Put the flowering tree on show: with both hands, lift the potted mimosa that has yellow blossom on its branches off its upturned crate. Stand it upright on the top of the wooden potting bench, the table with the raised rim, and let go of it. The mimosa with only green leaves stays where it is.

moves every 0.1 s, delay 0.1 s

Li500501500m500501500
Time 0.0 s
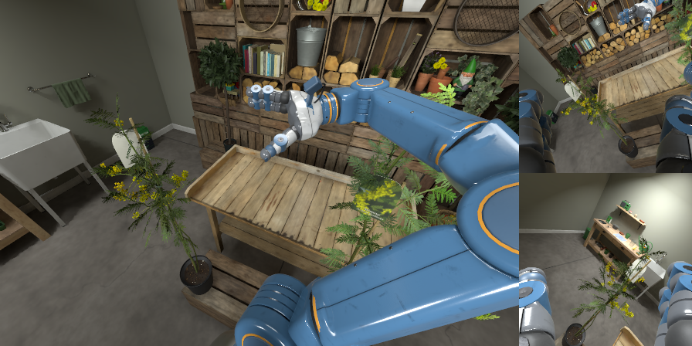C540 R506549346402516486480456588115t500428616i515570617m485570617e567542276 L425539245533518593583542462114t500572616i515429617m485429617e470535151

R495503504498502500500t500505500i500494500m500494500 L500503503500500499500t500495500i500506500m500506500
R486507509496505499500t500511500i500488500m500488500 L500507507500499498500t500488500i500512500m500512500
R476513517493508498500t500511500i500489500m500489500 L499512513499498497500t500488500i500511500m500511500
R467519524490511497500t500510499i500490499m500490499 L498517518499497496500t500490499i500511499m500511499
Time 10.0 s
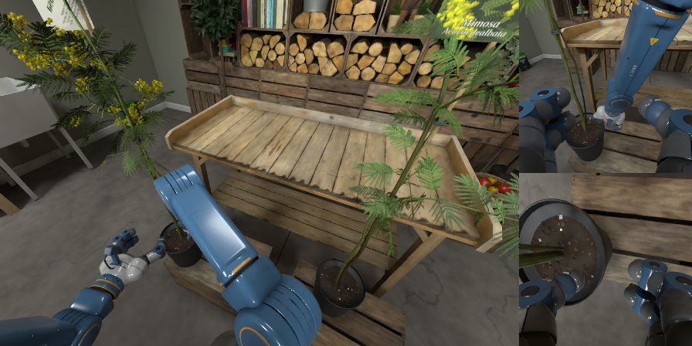C540 R431708383486594530591524467041t500467616i515531617m485531617e458587336 L425630328516517597599501484065t500545616i515457617m485457617e431550243

R489511497496504500500 L502510510
R494505498498502500500 L501505505
hold
hold
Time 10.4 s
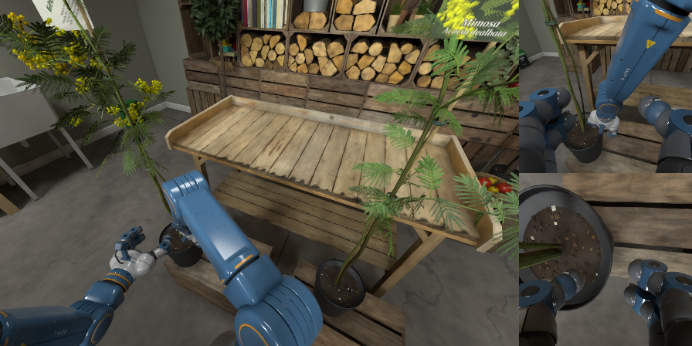C540 R427712382489596526590521461041t500467616i515531617m485531617e460593339 L426633332515517597599500485065t500545616i515457617m485457617e431554247

L500500499
R500501500
R500507502
R499515504
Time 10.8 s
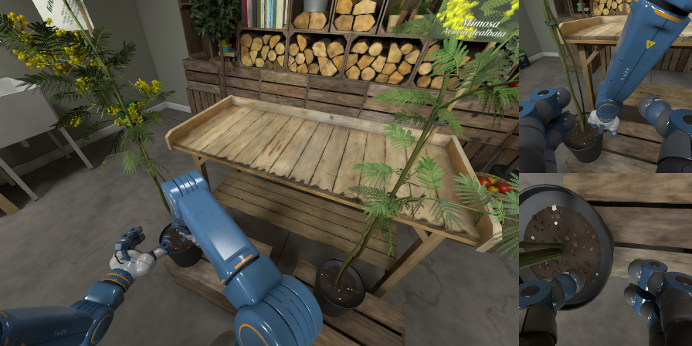C540 R427712383488596527590522461041t500467616i515531617m485531617e460593339 L426633332515517597599500485065t500545616i515457617m485457617e431554248

R498524506500499500500
R498529507
R499528504
R500523501500499501500
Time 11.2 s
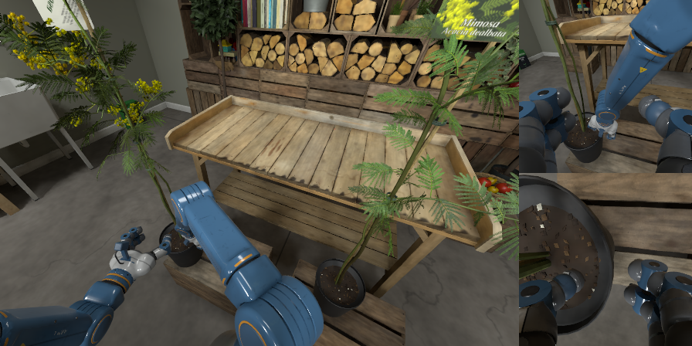C540 R426723385489596526590521462041t500467616i515531617m485531617e461604341 L426633332515518597599500485065t500545616i515457617m485457617e431554247

R500517500
R500512500
R500506500
hold
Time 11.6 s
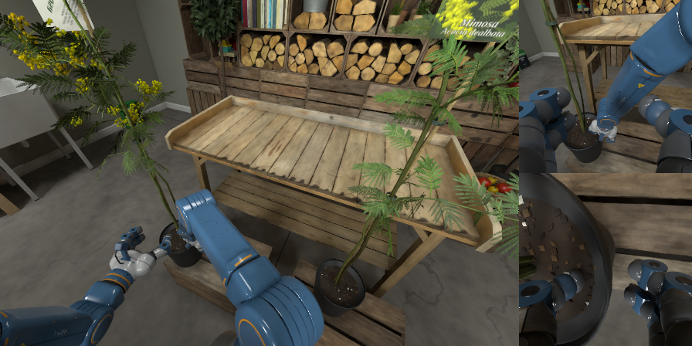C540 R425729386487596527590523463041t500468616i515531617m485531617e461612341 L426633332515517597599500485065t500545616i515457617m485457617e431554248

hold
R502505499
R502504499t500498501
R502499499
R501495499
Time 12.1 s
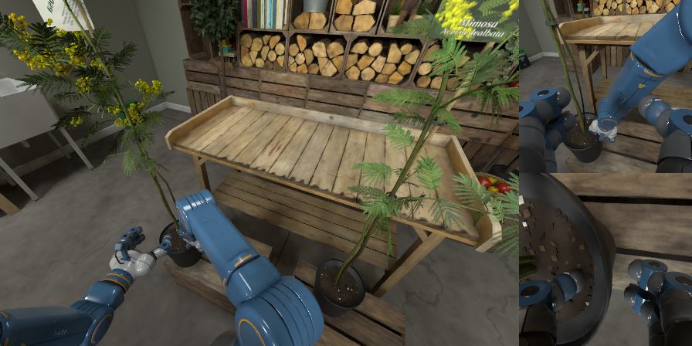C540 R426730386486595527590523463041t500468615i515531617m485531617e461612341 L426633332515517597599500485065t500545616i515457617m485457617e431554248

R500494500
Rt500501500
hold
hold
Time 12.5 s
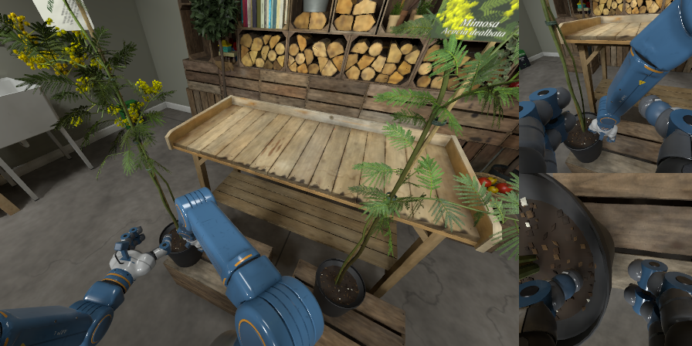C540 R426728385487596526590522463042t500466616i515531617m485531617e461611341 L426633332515517597599500485065t500545616i515457617m485457617e431554248

Rt500506500i500495500m500495500
hold
Rt500506500i500495500m500495500
Rt500506500i500495500m500495500
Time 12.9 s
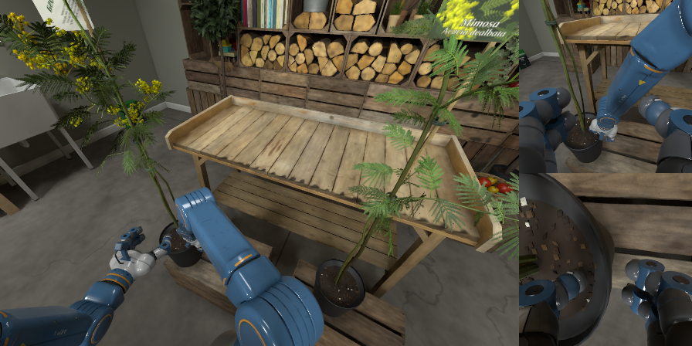C540 R426728385487596526590522463036t500470616i515529618m485529618e462611341 L426633332515518597599500485065t500545616i515457617m485457617e431554248

Rt500506500i500495500m500495500
Rt500506500i500495500m500495500
Rt500506500i500494500m500494500
Rt500506500i500494500m500494500
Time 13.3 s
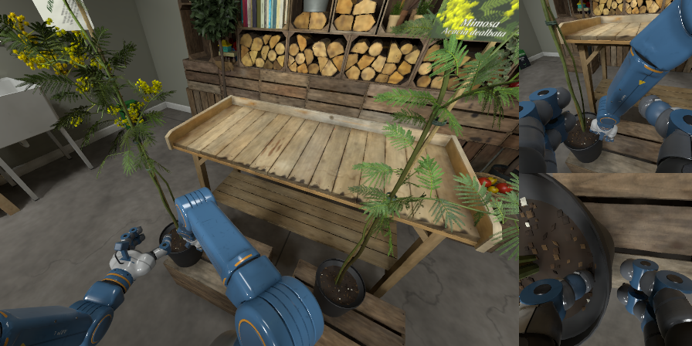C540 R426728385488596526590522463023t500478616i515523618m485523618e462611341 L426633332515518597599500485065t500545616i515457617m485457617e431554248

Rt500506500i500494500m500494500
Rt500506500i500494500m500494500
Rt500506499i500494499m500494499
Rt500506499i500492502m500492502
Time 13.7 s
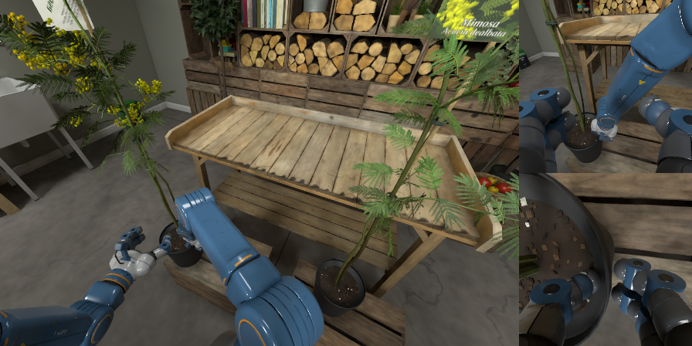C540 R426728385488596526590522463012t500483617i515517618m485517618e462611341 L426633332515518597599500485065t500545616i515457617m485457617e431554248

Rt500506500i500493502m500493502
Rt500505500i500494501m500492500
Rt500499500i500498498
Rt500506495i500491495m500493496
